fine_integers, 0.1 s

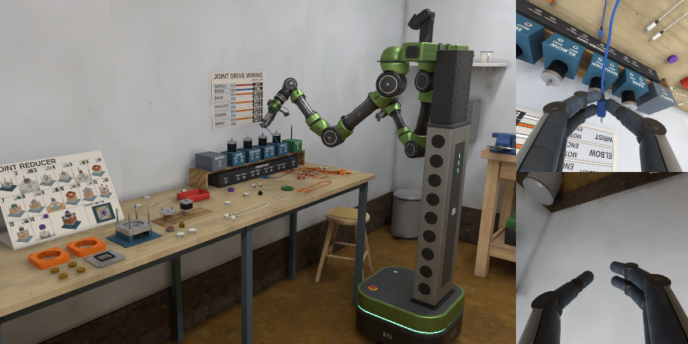R 492 -495 1093, 69 -41 -59, 34 91 -23, 23, tips 0 -20 145, 12 20 146, -12 20 146. L 679 424 1118, 51 13 -85, -35 93 -7, 6, tips 0 12 144, 12 -10 146, -12 -12 146. Base. Camera -900 2219 1443, 65 -72 -24, -74 -67 0
49194,-49470,109255,2665,22282,-4554,2326,0,-2045,14520,1152,1991,14634,-1151,1991,14634,67908,42447,111757,-4855,25462,446,578,0,1198,14386,1151,-996,14604,-1152,-1184,14645,0,0,0

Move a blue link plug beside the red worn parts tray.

49181,-49459,109252,2669,22286,-4544,2343,0,-2070,14527,1151,2024,14644,-1151,2024,14644,69229,41983,117827,-4340,24574,446,0,0,-39,13836,1152,-17,14157,-1151,-53,14145,4,5,-3
